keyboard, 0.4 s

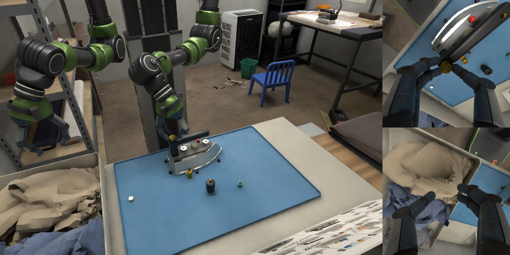R -403 396 481, 0 100 0, 68 0 73, 41, tips 0 -30 145, 12 29 147, -12 29 146. L -81 479 607, 0 100 0, 90 0 -45, 18, tips 0 18 143, 12 -20 146, -12 -14 145. Base. Camera 1419, -2 59 81, 100 4 0

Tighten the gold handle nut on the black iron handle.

L> d1 s2 x18 thumb 0 -9 -3 index 0 11 -3 middle 0 1 0
